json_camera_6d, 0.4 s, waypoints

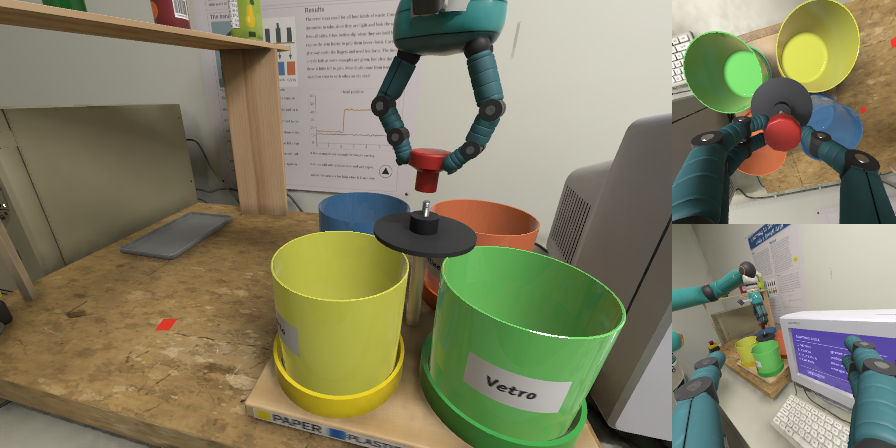R 416 3 -63, -45 -28 85, 89 -5 46, 126, tips 0 -75 146, 12 74 147, -12 74 147. L 93 -71 297, -1 92 39, -86 -21 47, 32, tips 0 25 145, 12 -24 146, -12 -25 146. Base. Head 30 23. Camera 281, 0 -92 -39
{"right": {"position": [0.416, 0.003, -0.063], "rotation": [0.088, -0.959, -0.271, 0.889, -0.047, 0.456], "gripper": 0.126, "thumb": [0.000, -0.075, 0.146], "index": [0.012, 0.074, 0.147], "middle": [-0.012, 0.074, 0.147]}, "left": {"position": [0.093, -0.071, 0.297], "rotation": [-0.517, 0.332, -0.789, -0.856, -0.207, 0.474], "gripper": 0.032, "thumb": [0.000, 0.025, 0.145], "index": [0.012, -0.024, 0.146], "middle": [-0.012, -0.025, 0.146]}, "base": [0.000, 0.000, 0.000], "head": [0.527, 0.401]}

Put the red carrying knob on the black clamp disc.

{"right": {"position": [0.416, 0.003, -0.063], "rotation": [0.088, -0.959, -0.271, 0.889, -0.047, 0.456], "gripper": 0.126, "thumb": [0.000, -0.075, 0.146], "index": [0.012, 0.074, 0.147], "middle": [-0.012, 0.074, 0.147]}, "left": {"position": [0.093, -0.057, 0.300], "rotation": [-0.517, 0.348, -0.782, -0.856, -0.194, 0.480], "gripper": 0.017, "thumb": [0.000, 0.005, 0.137], "index": [0.012, -0.009, 0.141], "middle": [-0.012, -0.008, 0.141]}, "base": [0.000, 0.000, 0.000], "head": [0.528, 0.400]}
